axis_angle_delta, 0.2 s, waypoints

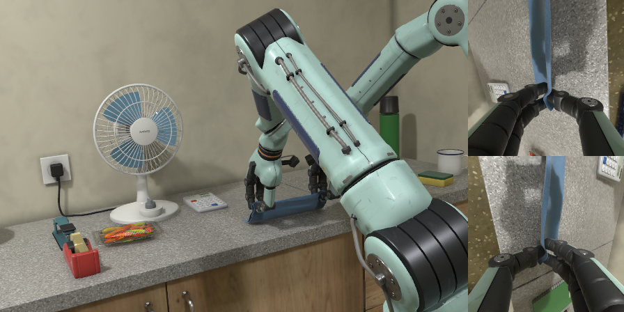R 727 -108 65, 51 -6 -86, 85 -10 52, 0, tips 0 -12 176, 15 3 178, -15 3 177. L 752 82 66, 52 -6 -85, -85 10 -52, 0, tips 0 12 176, 15 -3 178, -15 -4 178. Camera -394 722 457, 88 -44 -19, -46 -88 -7

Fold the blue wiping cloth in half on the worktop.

right position: -2.4 0.2 -3.2; rotation: 0.11 0.99 -0.03 1.8; thumb: 0.0 1.3 -0.6; index: 0.0 -0.8 -0.5; middle: 0.0 -0.7 -0.4
left position: -2.6 0.4 -3.3; rotation: 0.13 0.99 0.02 1.8; thumb: 0.0 -1.2 -0.6; index: 0.0 0.8 -0.5; middle: 0.0 0.7 -0.5
